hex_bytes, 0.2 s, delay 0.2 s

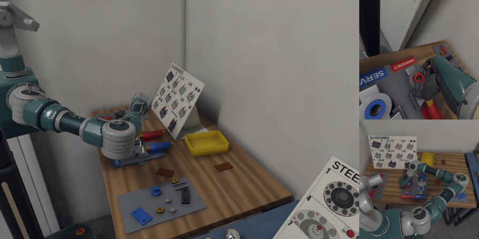R -256 613 1003, -1 100 -7, -82 4 58, 16, tips 17 25 107, 17 67 109, 7 45 63, -10 43 56, -22 41 51. Base. Camera 1530, 0 46 89, 100 1 0

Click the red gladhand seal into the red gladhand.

7F38068108929197FFFF2800800800800800800800800800800800800800800800800800800
